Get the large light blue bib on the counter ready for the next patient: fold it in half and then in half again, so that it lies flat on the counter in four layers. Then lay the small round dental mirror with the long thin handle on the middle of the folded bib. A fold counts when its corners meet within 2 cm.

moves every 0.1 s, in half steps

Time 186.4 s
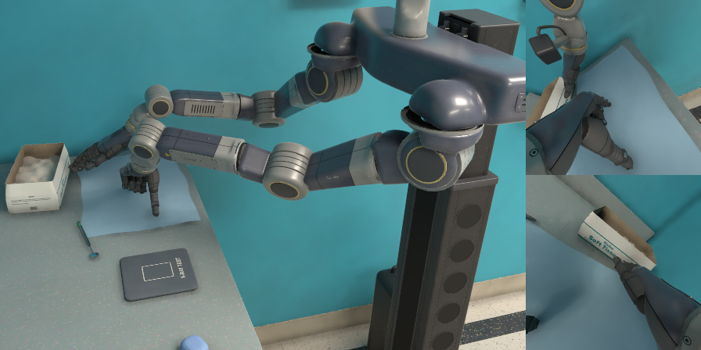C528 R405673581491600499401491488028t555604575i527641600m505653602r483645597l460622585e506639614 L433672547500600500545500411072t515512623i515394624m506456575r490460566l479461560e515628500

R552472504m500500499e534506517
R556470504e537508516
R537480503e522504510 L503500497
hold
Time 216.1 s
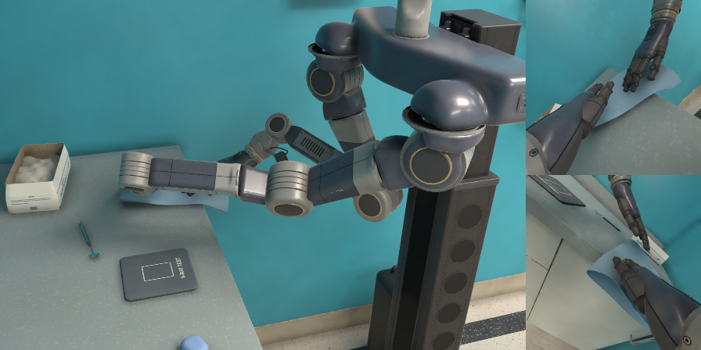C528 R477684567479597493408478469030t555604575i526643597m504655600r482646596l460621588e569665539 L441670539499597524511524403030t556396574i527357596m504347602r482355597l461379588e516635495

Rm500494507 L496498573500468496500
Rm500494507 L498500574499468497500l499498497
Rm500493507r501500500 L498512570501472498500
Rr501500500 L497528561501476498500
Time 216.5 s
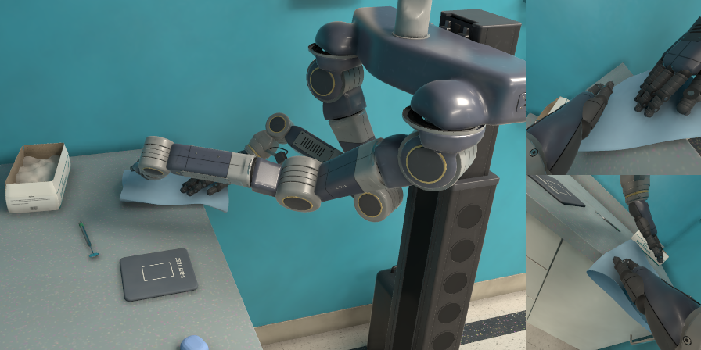C528 R477684567478597493408477469030t555604575i526643597m504654601r482645598l460621588e569665539 L439672555497597523534522409030t556396574i527357596m504347602r482355597l461380588e521635502

Rm500493507 L498540540501484498500
Rr500500499 L499546519
R508490501501500498500l500502497 L500546504
R515470506499500502500r499500500 L503538499
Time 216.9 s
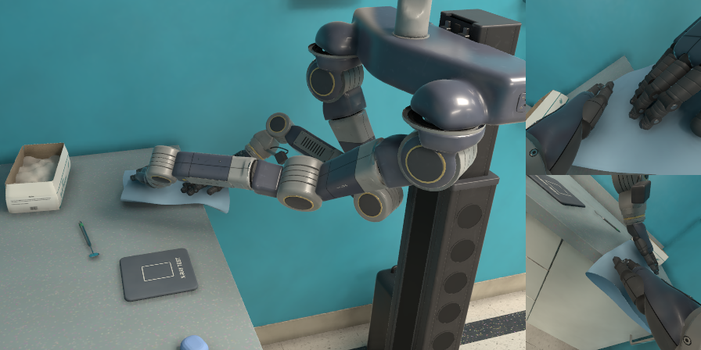C528 R477683567478597493408477469029t555604575i526643597m504651604r483645597l460621588e569665539 L439681561496597522541522411030t556396574i527357596m504347602r482355597l461380588e521636502

R527462514499500504500m500496505 L503522497
R540462525498502506500m500503497
R556476540498504506500m500505495
R569494551498504506500m500505495 L503502499m500503503
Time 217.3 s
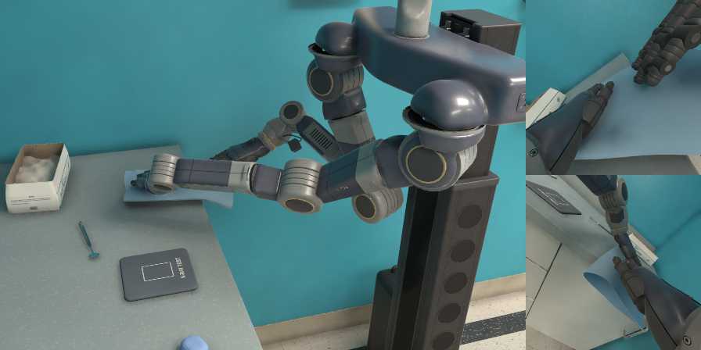C528 R485676573474596492408473471028t555604575i526643597m504651605r482645597l461621588e568664535 L439684561495597523541523412031t556396574i527357596m504345600r482354596l461380588e522636501

R575502557498504506500e466504481
R576504560498504506500e455512496 Lm500504504r500502502
R576504560499504504500
R576508560499504504500e465522532 Lm499504505
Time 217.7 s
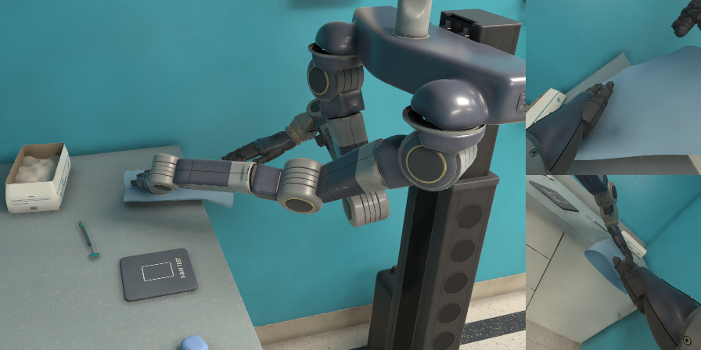C528 R501676586469595492409468474030t555604575i526643597m504654602r482645598l461621588e559666534 L438684561495597523541523412030t556396574i527357596m505345600r482355597l461380588e521636501

R560534550498504506500e498510523
R540566536498502506500e519498505 L503502497498500499500m499504505
R520588520499502504500 Lm499504505
R505596508499500502500 L503502499r500501502
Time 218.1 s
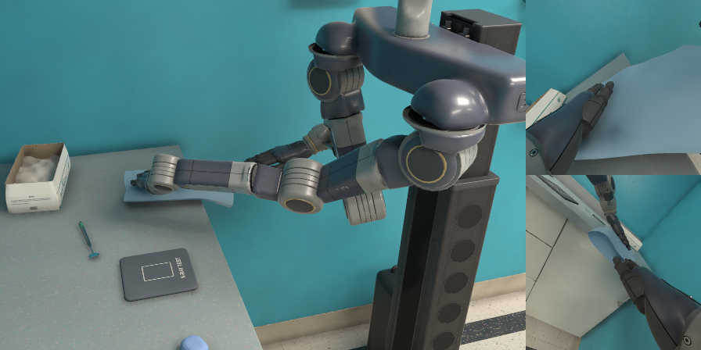C528 R510689594464593491410463477030t555604575i526643597m504654602r482645598l461621588e561666536 L438684561495597524540524412030t556396574i527357596m504345600r482355597l461379588e522637501

R500568500499500502500 Lm499505506
R499526497
hold
R503498499 Lr500501500
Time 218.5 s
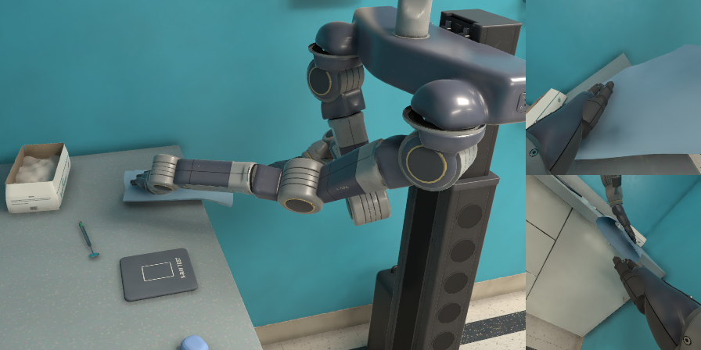C528 R510698594463593490410462477030t555604575i526643597m504654602r482645598l461621588e562666535 L438684561494597524540524412030t556396574i527357596m504346601r482355598l461379588e522637501

Lm499505506
R481496495 Lr500501500
R452490486 Lm499506506
R439480482 Lm500505505
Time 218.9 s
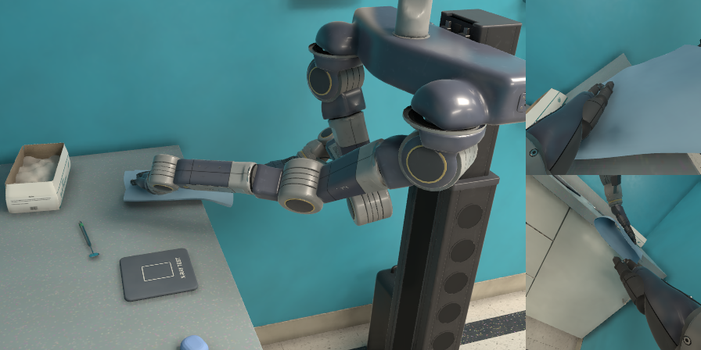C528 R505697593464593490410462477030t555604575i526643597m504654602r482645598l461621588e563665535 L438684561494597524540524412030t556396574i527357596m504346602r482356598l461379588e522637501

R437470481 Lr500499500
R435460480 Lm500506506l500501501
R433452479 Ll500498497
R430458481 Lm499506506
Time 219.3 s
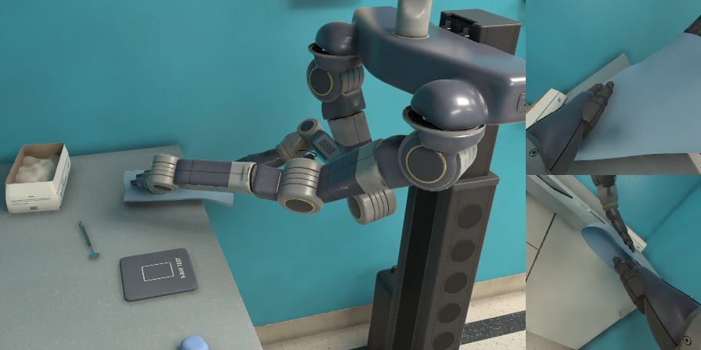C528 R490689589464593490410463477030t555604575i526643597m504654602r482645598l461621588e565666537 L438684561494597524541524412030t556396574i527357596m505346601r482355597l461380589e522636501

R432472481
R439484482
R446494484 Lm499506507
R466508489
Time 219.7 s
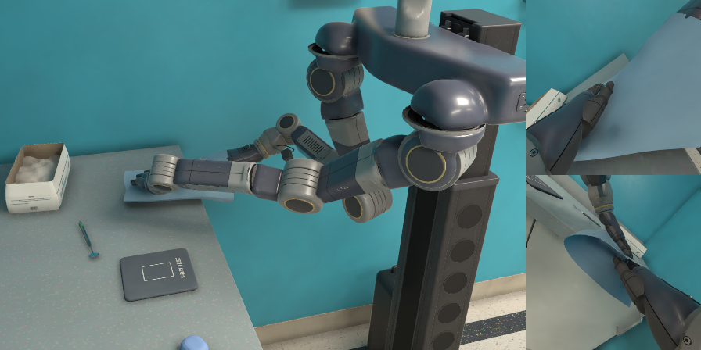C528 R476685585464593490410463477030t555604575i526643597m504654602r482645598l461621588e563668543 L438684561495597524540524412030t556396574i527357596m504346601r482355598l461379588e522637501

R485520494
R496518499 Ll499498497
hold
R503506499r501499501 Lm500507507
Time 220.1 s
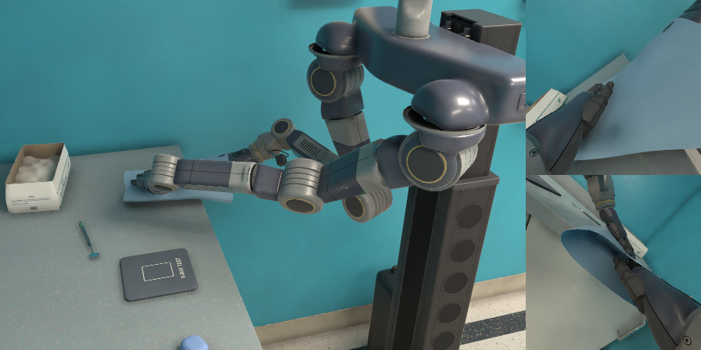C528 R473688585463592490411461477031t555604575i527644596m504655600r482646596l461621588e564668543 L438684561494597524540524412030t556396574i527357596m504346602r482355598l461379588e522637501

Rm500498502
Rm500497502r501498501
Ri500499502m500497503r501498502 L501504498496498499500
Rm500496503 L496504499496494499500
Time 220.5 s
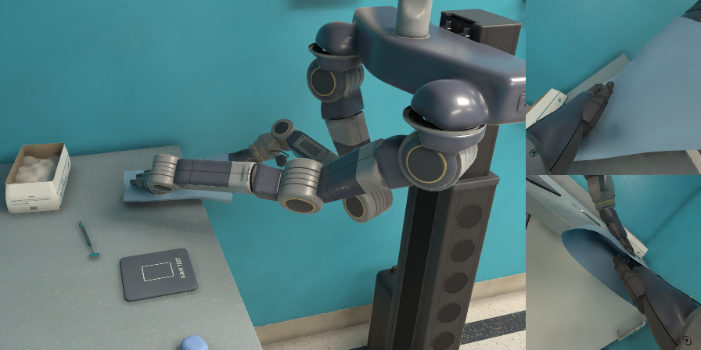C528 R473688585462592490411461477031t555604575i527644596m504655600r482646596l461621588e564668543 L438684561494597524541524412030t556396574i527357596m505347602r482355598l461380588e522637501

Rm500496504 L492504499497492497500
Ri500498503r500498503 L489504500497492497500
Rm500496505 L492504499496492499500m497506506
Ri501498502r500497503 L496504499496496499500m496506506
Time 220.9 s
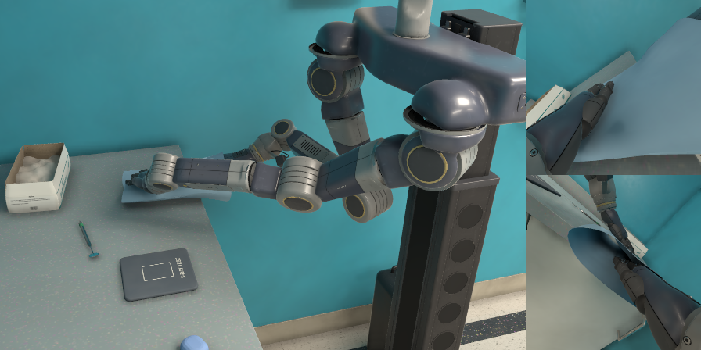C528 R473688585462592490411461477030t555604575i527644596m504654600r482646597l461621588e564668543 L436684562493597524546524415029t556396574i527357596m507347602r482355598l461380588e521636501

Ri501500500
Rm500496505 Lm496505506
Ri500498502 Lm496505506
Ri500499501m500496506
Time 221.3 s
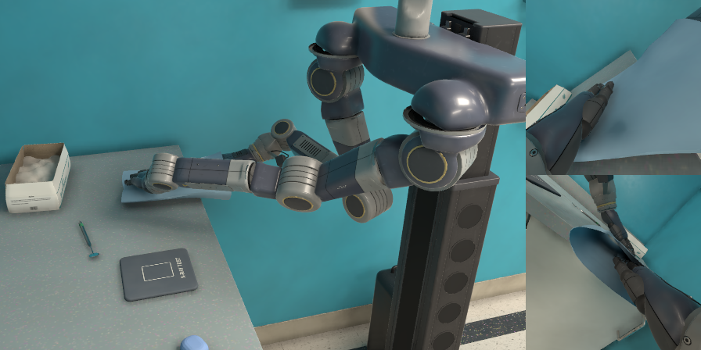C528 R473688585462592490411461477031t555604575i527644596m504654601r482645597l461621588e564668543 L435684562493597524546524415030t556396574i527357596m505347602r482355598l461379588e521635501

Lm496505505
hold
Ri499499501m500497503
L501504498497498497500
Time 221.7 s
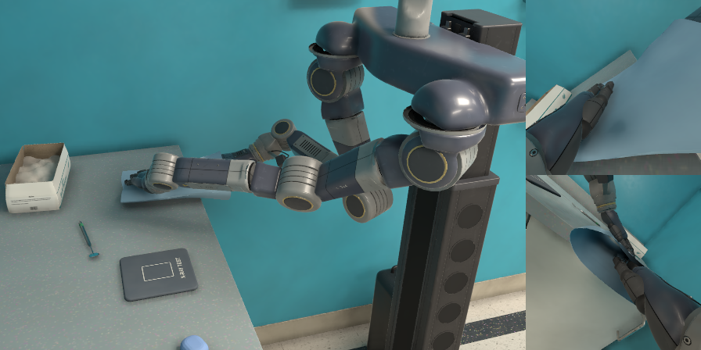C528 R473688585462592490411460477030t555604575i527644597m504654602r482644597l461621588e564668543 L435684562493597524546524415030t556396574i527357596m503347602r482355598l460379588e521635501

L496504499497496497500
R504506500i500499500 L494492498498498499500
Rm501497502 L497476497500502500500
Rm501497502 L500458489502506501500m499504504
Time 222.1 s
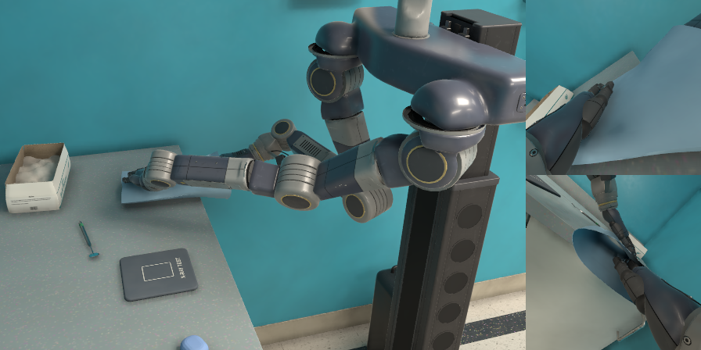C528 R473688585461592490411460477030t555604575i527643597m504654602r483644598l461621588e564668543 L434681561493597524546525415027t556396574i527357596m501351607r482355598l460379588e520634501

Rm501497501 L501448479502512501500m502498498
Rr500499502 L509462463499522502500m503496495
Ri500500501m500499499 L514480445499528504500m502496495
Ri500500501m500497502 L515492435499532504500m501497497l500501501e484496479
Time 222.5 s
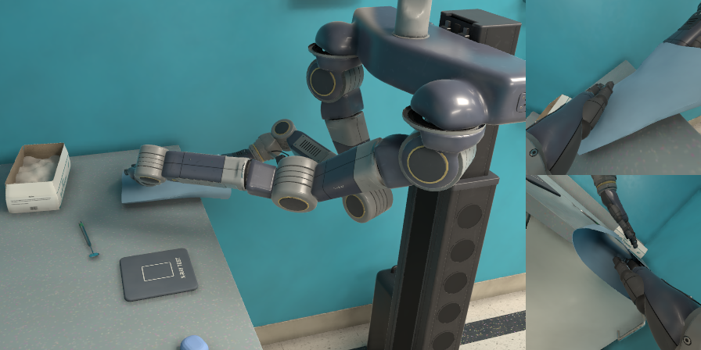C528 R473688585462592490411461477030t555604575i527644596m505654600r482646597l461621588e564668543 L436674552495597525530526408029t556396574i527357596m504348602r482355598l460379588e518634499

Rm499495504 L515492437499532504500l500498497
Rm499495505 L513492441499532504500
Rm499495506 L515494442497532501500
L514502445497530501500
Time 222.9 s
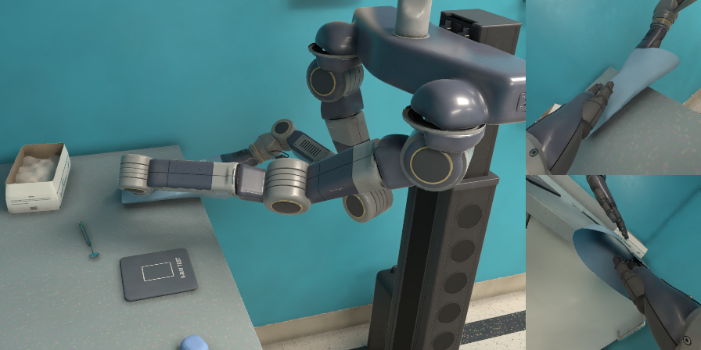C528 R473688585462592490411461477030t555604575i527644596m505653600r482645597l461621588e564667543 L439673539498597525505525403030t556396574i527357596m504346602r482355598l461380588e514632493

Ri500499501m500494507r500497503 L511514453499528504500
Ri500499501 L507532470499518502500
L505550487500508500500
Rm499495507r500498502 L503550497
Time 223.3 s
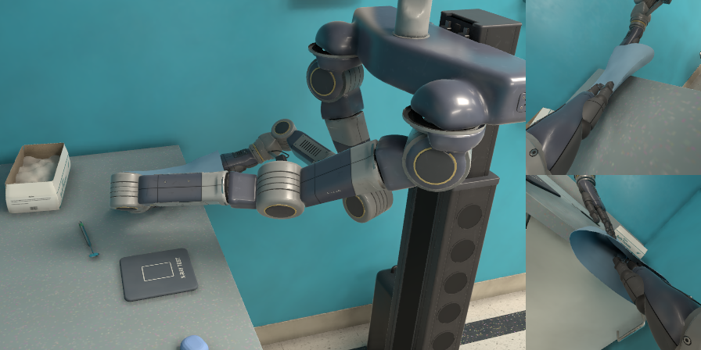C528 R473688585462592490411460477029t555604575i527643597m505653601r482644598l461621588e564667543 L440681534500597525494525403030t556396574i527357596m504346602r482355598l461379588e510631487

Rl500499500 L503540499i500500501
Rm499496506 L503522499
Rr500498501 L502508501
Rm500495505l499504495 Lm500503503
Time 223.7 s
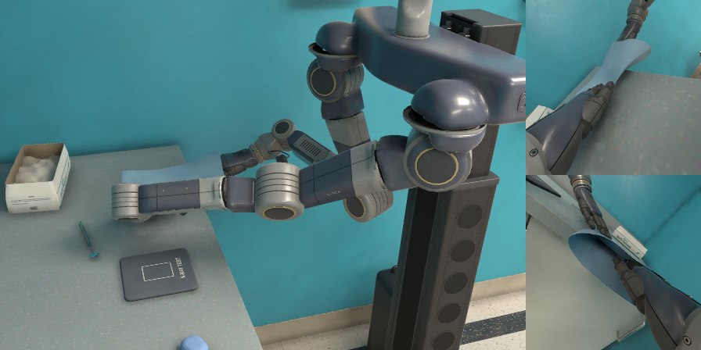C528 R473688585461592490411460477030t555604575i527643597m504654602r482644598l461618591e564667543 L440685534500597525494525403031t556396574i527356596m504344599r482355597l461379588e509631485

Rm501496504r500499501l499505494
Ri500501500m501495505r500499502 Li500502501m500503504
Rl499503496 Lm500504505
Rl500499500
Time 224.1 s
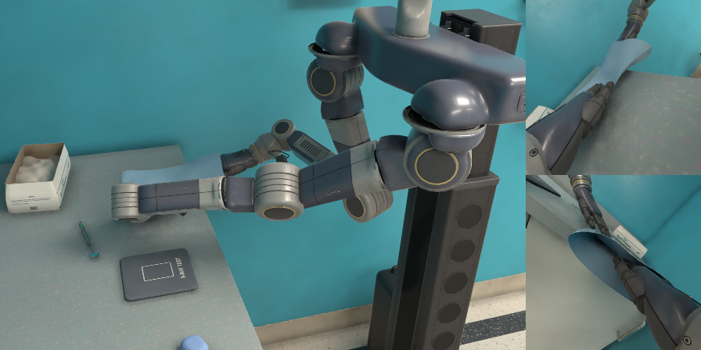C528 R473688585462592490411461477030t555604575i527644597m504654601r482645597l461621587e564667543 L440685534500597526494526404031t556396574i527357596m504345600r482355597l461379588e509631485

hold
Ri500500499m501494506l500499500 Li500501502m500505505
R510496502l499504495 Lm500505506
R522484504i500499500m501494507 Ll500501501
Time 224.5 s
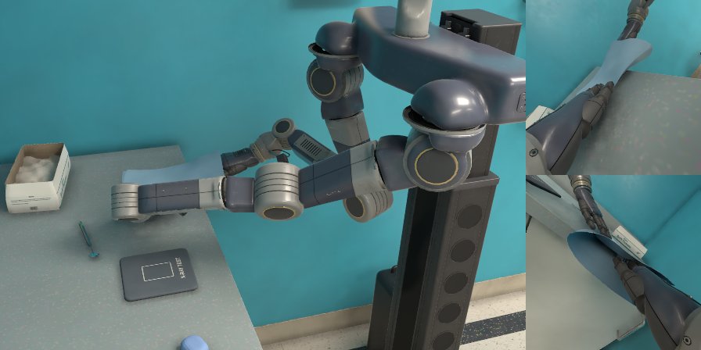C528 R474687585462592490411461477029t555604575i527644596m505652603r482643599l461619590e564667543 L440685534500597526494526404031t556396574i527356596m504345600r482355598l461379588e509631485

R541486511501498496500r501500500 Li499501502m500506506l499498497
R560496516m500498503r500501499e494496481 Lm500506507
R577502518501498498500m499501498r500502498
R587506517i500501500m499504495 Li500501500m500506507
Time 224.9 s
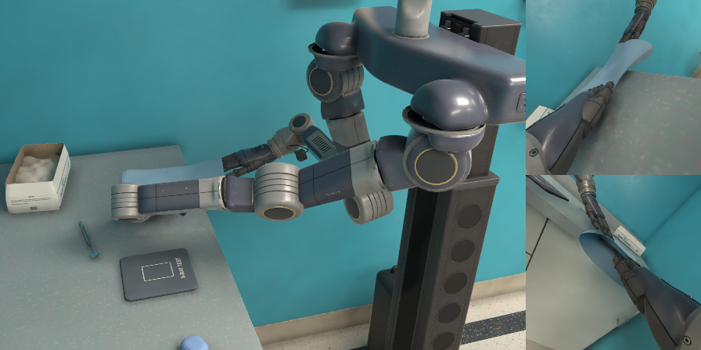C528 R488686588464593491411462476027t555604575i527643597m505649606r483645598l461621588e563666539 L440685534500596526494526404030t556396574i526356597m505346601r482355598l461379588e509631485

R593512515499496497500 Li500500499
R598520513500494496500m500503497 Li500501500
R584536497502494494500 Lm500507507
R565554475 Li500500501
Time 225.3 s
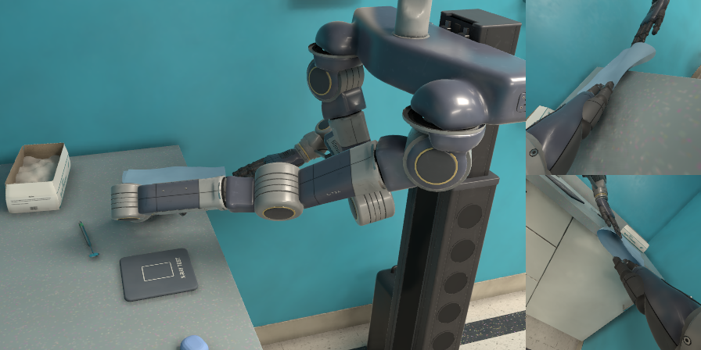C528 R507693589466594490411465472030t555604575i527644597m504653602r482645597l461621588e564665534 L440685534500596526494526404030t556396574i526357597m505346601r482355598l460379588e509631485

R538568454e526466452
R513576443501498498500 Li501500500
R500556455 Lm500507507
R501522479 Li500500499
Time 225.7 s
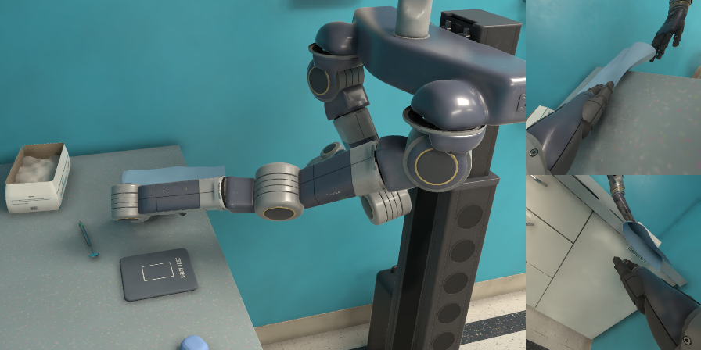C528 R510706579467594490410466472030t555604575i527644597m504653602r482645597l461621588e569658524 L440685534500596526494526404030t556396574i527357597m504346601r482355598l460379588e509631485

R501504496
Lm500507508
hold
Li500500501
R500492506 Ll500501501
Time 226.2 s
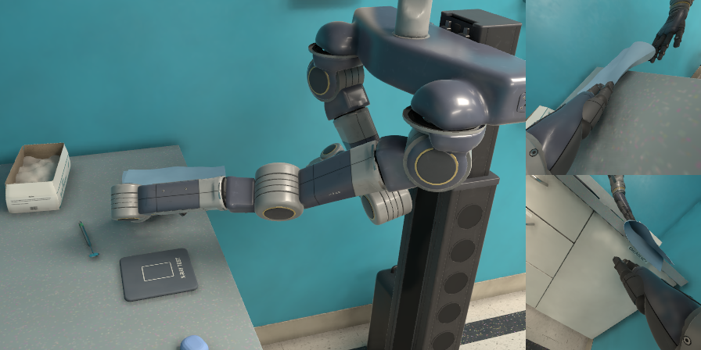C528 R510706579467594490410466472030t555604575i527644597m504653602r482645597l461621588e570657524 L440685534500596526494526404030t556396574i527356596m505346601r482355598l460379588e509631485

R499472525499502502500 Ll500498497
R495454541499504502500
R488442551499504502500 Lm499508508
R474440548499506502500 Li500500499
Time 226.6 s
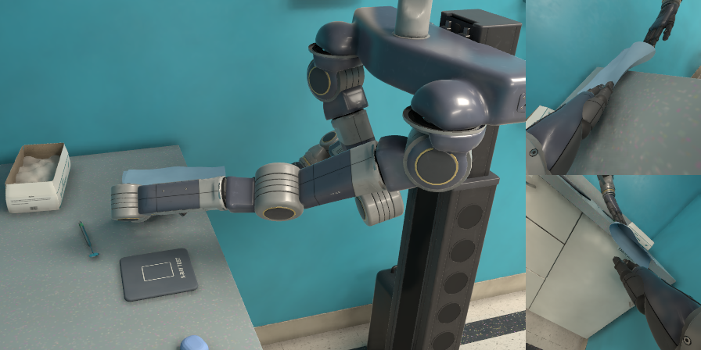C528 R508697588466593491410464474030t555604575i527644597m504653602r482645597l461621588e566662530 L440685534500596527494526404030t556396574i527356597m504346602r482355598l461380588e509631485

R448456526499506504500
R425470502 Li500500499
R416470486499502502500
R418468480 Li500500501
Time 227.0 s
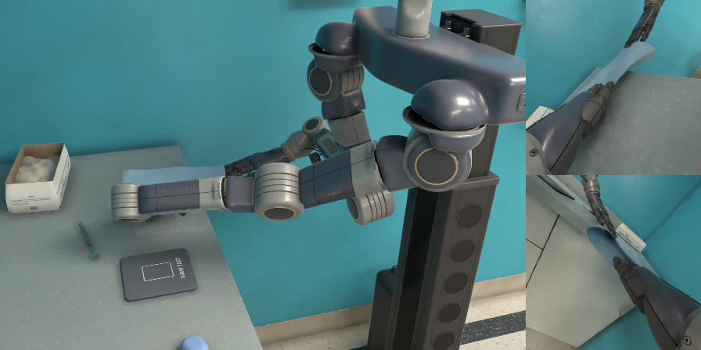C528 R493689590464593490410463477030t555604575i527644597m504653602r482645597l461621588e564666536 L440685534500596527494527404030t556396574i527356596m504347602r482355598l461379588e509631485

R422474480
R426484481
R436494483
R452502485 Li500500499
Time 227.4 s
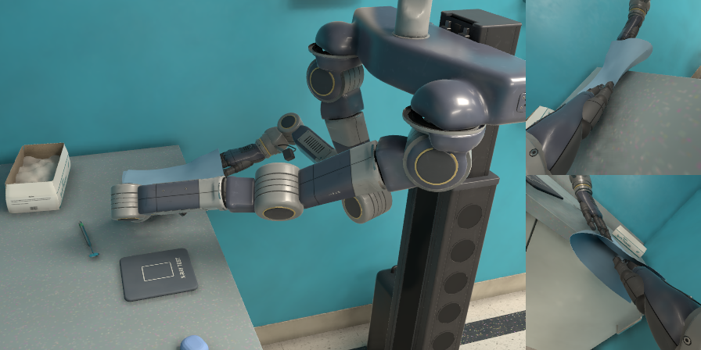C528 R477685586464593490410463477030t555604575i527644597m504653602r482645597l461621588e563668542 L440685534499596527494527404030t556396574i527356597m504347602r482355598l461379588e509631485

R476514491
R492522497 Li500501500
Li500500501
R503506499r500499501 L505506498494498500500
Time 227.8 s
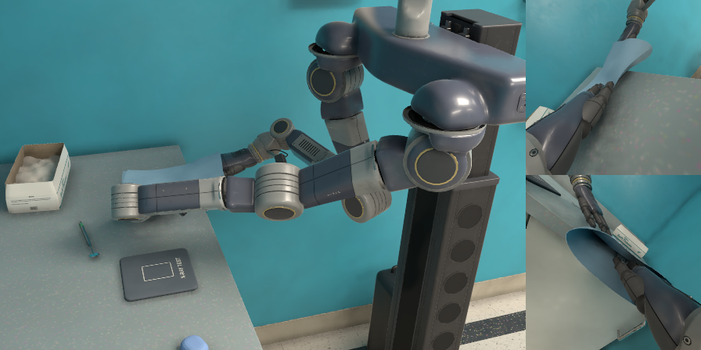C528 R473688585463592491410462477031t555604575i527645596m504655600r482646596l461621588e563668543 L440685534499596527494527404030t556396574i527356596m504347602r482355598l461379588e509631485

Ri500499501 L503504497494494500500
Rm500497503 L505504498496492499500i500500499
Ri500498501r500498502 L506504500496492499500i500499498l500501501
L504502500496492499500m500507508l499498497
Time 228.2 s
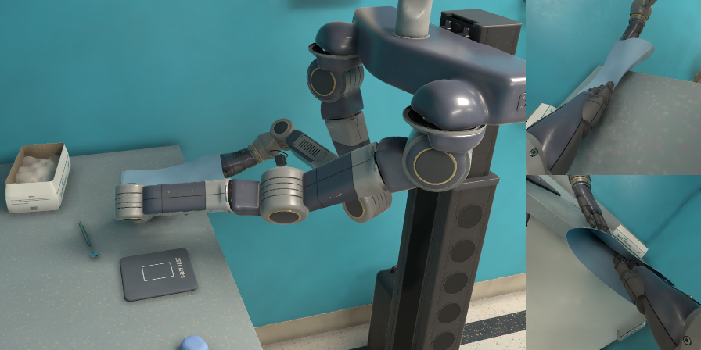C528 R473688585463592491411461477031t555604575i527644596m504655600r482646596l460621588e563668543 L440684534498596526498526404029t556396574i527357598m505347602r482355598l461380588e512634487

Ri500498502m500497504 Li500499498
Rm500497504r500498502
Rm500496504
Ri501498502m500496504r500498502 Lm499506506
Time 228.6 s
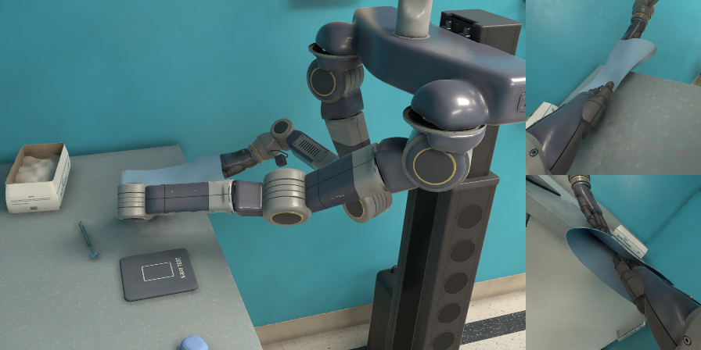C528 R473688585462592491411461477030t555604575i526644596m504654601r482645597l460621588e563668543 L440684534498596527500527404028t556396574i526358600m505348603r482355598l460379588e513635488

Rm500496504 L503498497
Rm500496505l500499500 L505478498496498499500i501497496m498506506
R504506500 L504460508497494497500i500497497m498504504
Ri500499502l500502497 L498454533500488496500m499499498
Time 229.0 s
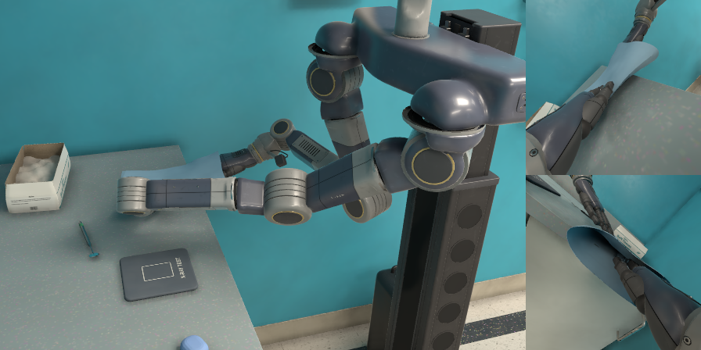C528 R472688585462592491411461477030t555604575i527643596m504654601r482645597l461619590e563668543 L441680535499597525502526403026t556396574i527358599m503353609r482355598l460379588e514636490

Rm500496505l499504495 L494462557500484496500m501495494
Rr500498502l499505494 L488482579500480496500i500499498m501495494
Rl499503496 L484500584499480497500m501496496
Ri500498502m500495505r500499502 L489522564497484497500i500501500
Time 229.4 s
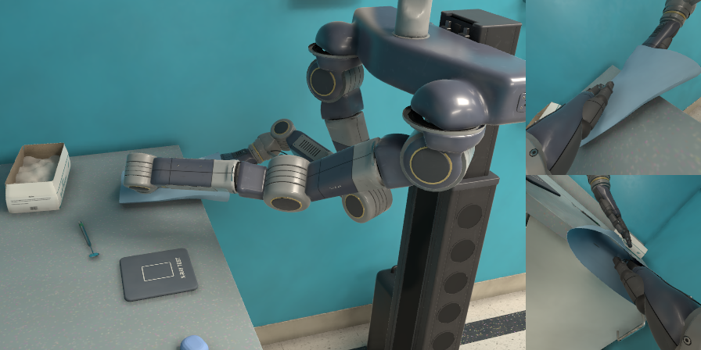C528 R473688585462592491411461477030t555604575i527644597m504654601r483645597l460622587e564668543 L438676550499597525516524404030t556396574i526356596m504347602r482355598l460379588e514631495

Rl500499500 L494536538499490497500
Rl500499500 L498540516499496497500
Rm500495506l500502497 L499534502
Rl499504495 L501518498500500500500l500501501
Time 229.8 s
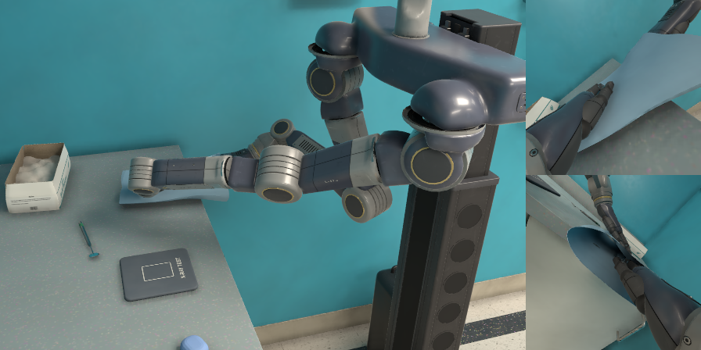C528 R472688585462592491411461477030t555604575i527643597m504654601r483645597l461619590e564668543 L437684555500597523521522405030t556396574i526357597m505346601r482355597l460379588e509625492

Rl499505494 L501504498500498500500l500498497
Rl499503496 L501502498500494500500r500501500
Rm500494506r499498502l500499500 L498502499500492500500m499502503
Rl500499500 L496502500498490499500r500502501
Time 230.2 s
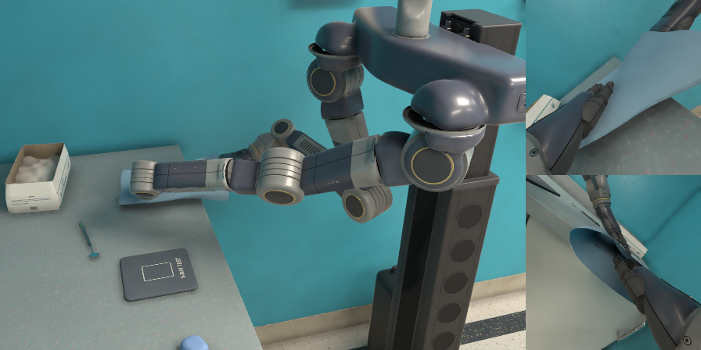C528 R473688585462592490411461477030t555604575i527643597m504654602r482645598l460621588e564668543 L436684556499597524524524406030t556396574i526357597m505345600r483355596l461380588e511627493

Rl500499500 L494502498498490499500m499503504
Rl500504495 Lm498504504
Rl499505494 L501500498r499501502
Rl499505493 Lm498504504
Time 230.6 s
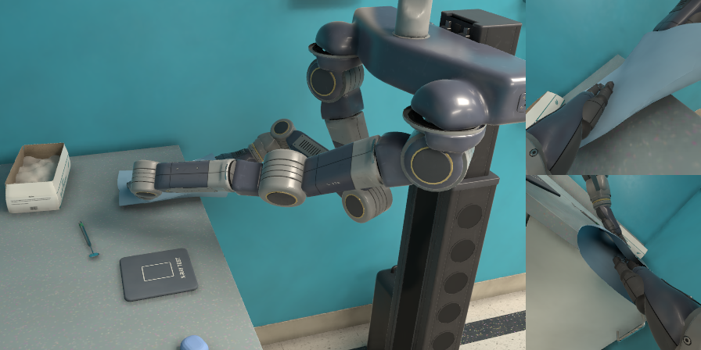C528 R472688585462592491411461477030t555604575i527643597m504654602r482645598l461621588e563668543 L435684556498597524528524407030t556396574i526357597m505345600r483355597l461379588e511628494

Rr500499501l499503496 Lm498504504
Rl500499500 L503502499m498504505
Ri500499501
R504506500l500499500 L505502498498502499500m498504505
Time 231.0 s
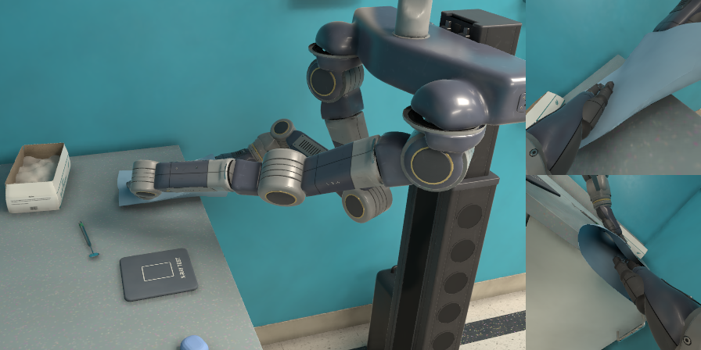C528 R472688585462592491411461477030t555604575i527643597m504654602r482645598l461620589e563668543 L435684556498597524528524407030t556396574i526357597m505346601r482355597l461379588e511628494

Rl500503496 L504496500498504499500
Rl499504495 L503480499500504500500m498505505r500501501
Rl499505494 L503462492501504503500
Rl499503496 L506454479501510503500m501499499r500499499
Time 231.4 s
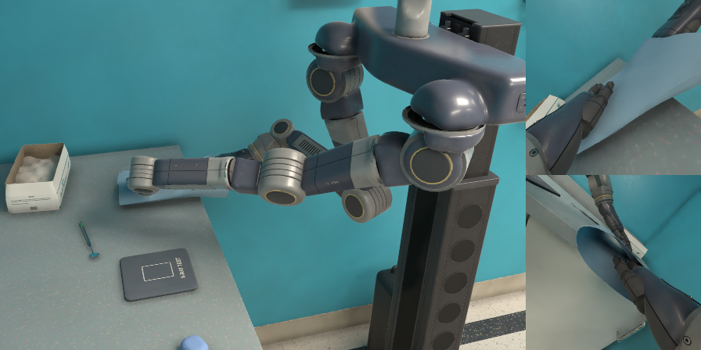C528 R472688585462592490411461477030t555604575i527643597m504654602r482645598l460621588e563668543 L435680555497597525525525406028t556396574i526357597m503351606r482356598l461379588e512628495

Rm501494506l500499500 L508458460500518504500m502497496
Rl500499500 L509472435500526504500m502497496
Rl500499500 L513488419499532504500m501498498l500501501
Ri499500501l499504495 L512496421499532504500l499498497
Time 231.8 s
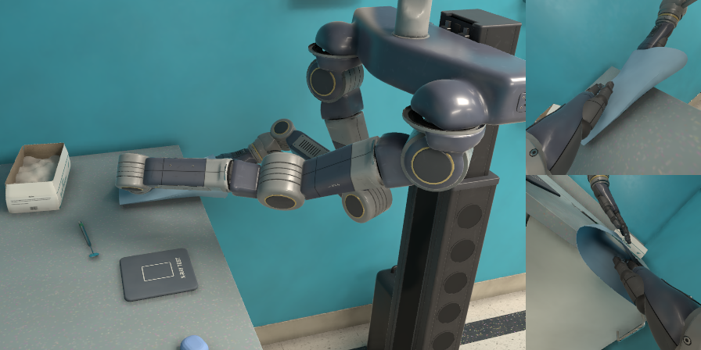C528 R472688585462592491411461477029t555604575i527643597m504653602r482645598l461619590e563668543 L437674543499597525506525403029t556396574i526357597m505347602r482355597l461380588e510629491

Rm500494507l499505494 L514510435499526504500
Rl499505493 L510534461499516502500
Ri500499500l500502497 L506552483497508501500
Rl500499500 L502548494
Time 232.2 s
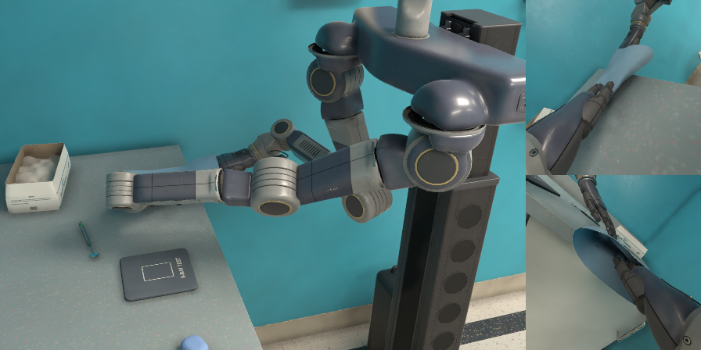C528 R473688585462592491411461477030t555604575i526644597m504654602r482645598l460622587e564668543 L438681533500597524492524403030t556396574i526357597m505347602r482355597l460379588e507628484

R506502500i501500499 L501536498500500500500
R516492504i501499500l500502497 L503518499
R530486507m501494506r500501499 Li500500501
R549490512i500499500e496496482 Lm499503503
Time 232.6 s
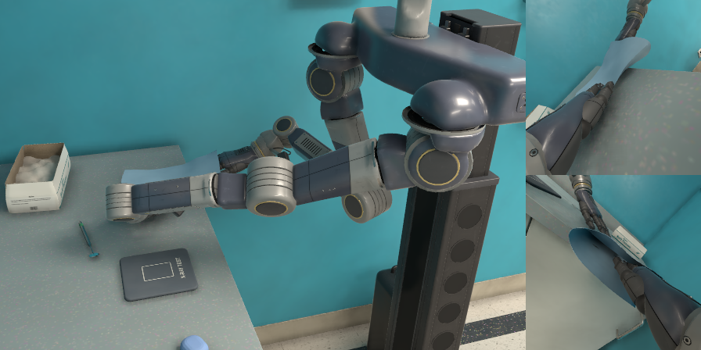C528 R475686585463592491411462477026t555604575i527640601m505650606r482644598l461620589e564668542 L438685533500597525492525404031t556396574i527356595m505344599r482354597l460379588e505626481

R563504515i500503496m500498501l499503496 Lm499504504r501501501
R568522517500498500500i500504495m500501499 Lm499504505
R571532516500496500500m500505495 Li501502502
R575536515501496496500m500505495 Lm500504505
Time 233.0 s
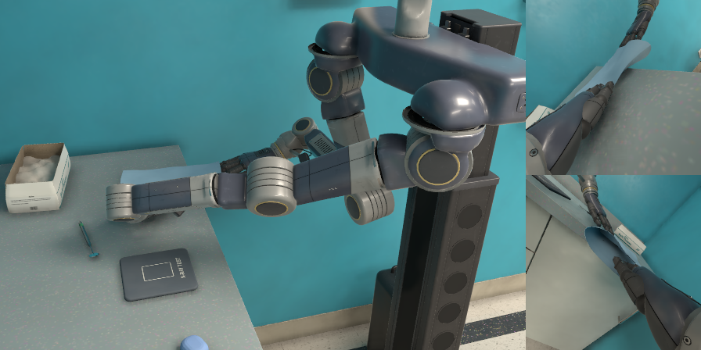C528 R490690589463592490411462476026t555604575i527641601m505650606r482645597l461621588e564666537 L438685533500597526492526404031t556396574i526356596m504345600r482355597l460379588e505626481

R580536508501496496500 Li501502502m500505505
R582536496500494496500i500499500 Lm499505506
R574538478500494494500i500503496 Lm499505506l500501501
R548546450e525466450 Li500502502l500498497
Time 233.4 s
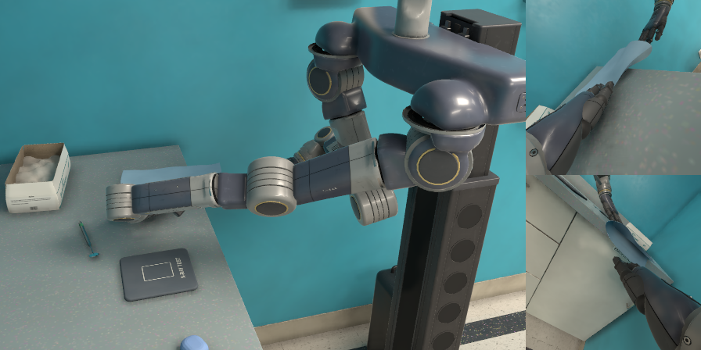C528 R507698588466594489411465472027t555604575i526639602m505653602r482645597l461621588e566663532 L438685533500597526492526404031t556396574i527356596m505345600r483355598l460380588e505626481

R522546436 Lm499506506
R507526458
Ri500499500 Li501501502m500506506
Ri500503497 Lm500506507
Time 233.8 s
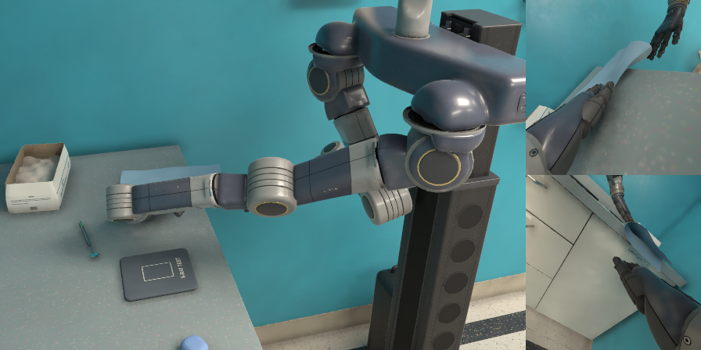C528 R510705579467594490410466472028t555604575i526640601m505653602r482645597l461621588e570657524 L438685533500597526492526404030t556396574i526357597m504346601r483355598l461379588e505626481

hold
Ri501504495
Ri500500499
R502500501 Li500501501m499506507
